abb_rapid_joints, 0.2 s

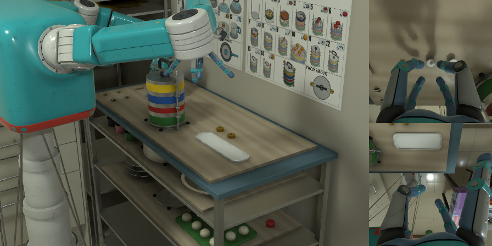R joints 75 86 -59 123 -76 93 15, 366 -334 290, 0 0 -100, -77 -64 0, 31, tips 0 -22 123, 96 0 109, 0 22 123, -90 0 114. L joints 80 27 -92 44 -81 70 -19, 599 198 66, 1 0 -100, 64 -77 0, 38, tips 0 26 123, 26 0 123, 0 -25 123, -26 0 123. Torso joints 509. Base. Camera -492 -1446 750, 54 74 -39, 80 -60 -2
T_ROB_R: MoveAbsJ [74.8,86.0,-58.8,123.1,-75.9,92.9,15.3], vmax, fine, tool0;
T_ROB_R: g_MoveTo 30.6;
T_ROB_R: Set_thumb [0.0,-21.9,123.5];
T_ROB_R: Set_index [96.1,0.0,108.7];
T_ROB_R: Set_middle [0.0,22.1,123.0];
T_ROB_R: Set_ring [-90.3,0.0,113.6];
T_ROB_L: MoveAbsJ [79.7,26.6,-91.5,44.1,-80.8,70.2,-18.6], vmax, fine, tool0;
T_ROB_L: g_MoveTo 38.0;
T_ROB_L: Set_thumb [0.0,25.9,122.7];
T_ROB_L: Set_index [25.6,0.0,122.8];
T_ROB_L: Set_middle [0.0,-25.5,123.3];
T_ROB_L: Set_ring [-25.8,0.0,123.0];
Set_torso [509.1];
Set_base [0.0,0.0,0.0];

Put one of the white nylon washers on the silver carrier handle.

T_ROB_R: g_MoveTo 30.9;
T_ROB_R: Set_thumb [0.0,-21.3,123.3];
T_ROB_R: Set_index [95.3,0.0,109.3];
T_ROB_R: Set_middle [0.0,22.9,123.7];
T_ROB_R: Set_ring [-93.9,0.0,110.3];
T_ROB_L: MoveAbsJ [77.9,23.7,-91.5,39.2,-81.0,69.1,-20.8], vmax, fine, tool0;
T_ROB_L: g_MoveTo 37.7;
T_ROB_L: Set_thumb [0.0,25.8,122.7];
T_ROB_L: Set_index [25.6,0.0,122.9];
T_ROB_L: Set_middle [0.0,-25.3,122.6];
T_ROB_L: Set_ring [-25.9,0.0,122.4];
